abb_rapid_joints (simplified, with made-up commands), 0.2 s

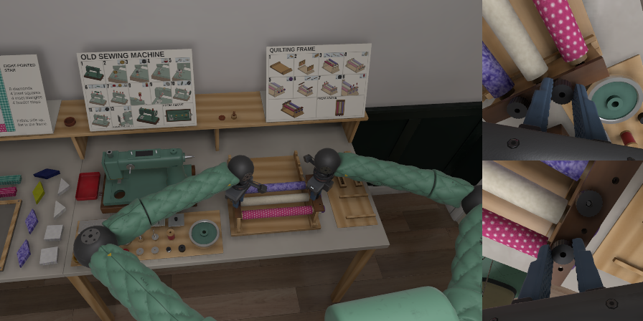R joints 82 41 -87 110 -97 90 29, 723 -114 150, 1 0 -100, 64 -76 1, 23. L joints 82 48 -87 113 -97 90 -65, 717 184 149, 1 1 -100, -77 64 0, 23. Torso joints 631. Base. Camera -58 310 1391, 61 -10 -78, -11 -99 4
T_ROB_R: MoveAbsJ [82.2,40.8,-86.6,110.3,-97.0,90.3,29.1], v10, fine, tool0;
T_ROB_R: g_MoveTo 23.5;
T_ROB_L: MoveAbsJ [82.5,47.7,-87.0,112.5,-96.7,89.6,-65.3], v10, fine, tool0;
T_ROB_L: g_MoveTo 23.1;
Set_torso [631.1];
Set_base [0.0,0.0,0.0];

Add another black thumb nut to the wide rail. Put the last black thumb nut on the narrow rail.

T_ROB_R: MoveAbsJ [81.9,40.9,-86.8,110.4,-97.4,89.9,29.1], v20, fine, tool0;
T_ROB_R: g_MoveTo 15.0;
T_ROB_L: MoveAbsJ [82.4,47.6,-87.0,112.3,-96.6,89.5,-65.4], v20, fine, tool0;
T_ROB_L: g_MoveTo 13.2;
